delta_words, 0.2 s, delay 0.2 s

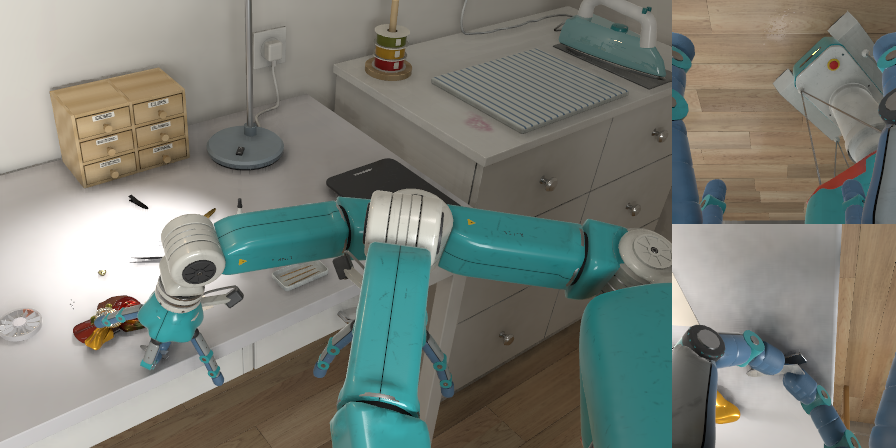R -207 762 717, -30 95 9, -27 0 -96, 5, tips 0 -9 110, 92 0 113, 0 9 111, -92 0 113. L 89 628 567, 0 100 0, 15 0 99, 126, tips 0 73 123, 73 0 123, 0 -73 123, -73 0 123. Camera 762, 3 59 81, 100 -6 0

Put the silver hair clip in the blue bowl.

R right 4 up 31 away 6 close 5t500503499i496500503m500496498r504500503 L right 0
